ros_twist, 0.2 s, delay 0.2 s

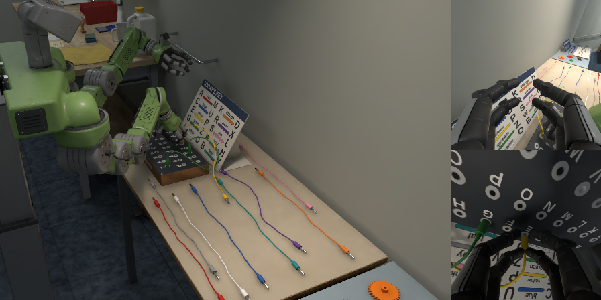R 545 348 87, 42 25 -87, -51 86 0, 13, tips 18 -15 147, 18 14 147, -18 6 146, -18 -11 147. L 615 415 357, 57 -74 -36, -79 -61 0, 21, tips 18 19 146, 18 -18 147, -18 -18 147, -18 19 146. Base. Camera -110 -1356 1051, 40 78 -49, 89 -45 1

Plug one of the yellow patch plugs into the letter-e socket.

right_twist: {linear: {x: 0.000, y: 0.006, z: -0.006}, angular: {x: 0.00, y: 0.00, z: 0.00}}
right_gripper: {position: 0.013}
right_thumb: {thumb_x: 0.000, thumb_y: 0.000, thumb_z: 0.000}
right_index: {index_x: 0.000, index_y: 0.000, index_z: 0.000}
right_middle: {middle_x: 0.000, middle_y: 0.000, middle_z: 0.000}
right_ring: {ring_x: 0.000, ring_y: -0.022, ring_z: 0.010}
left_twist: {linear: {x: 0.000, y: 0.000, z: 0.000}, angular: {x: 0.00, y: 0.00, z: 0.00}}
left_gripper: {position: 0.021}
left_thumb: {thumb_x: 0.000, thumb_y: 0.000, thumb_z: 0.000}
left_index: {index_x: 0.000, index_y: 0.000, index_z: 0.000}
left_middle: {middle_x: 0.000, middle_y: 0.000, middle_z: 0.000}
left_ring: {ring_x: 0.000, ring_y: 0.000, ring_z: 0.000}
cmd_vel: {linear: {x: 0.000, y: 0.000}, angular: {z: 0.00}}
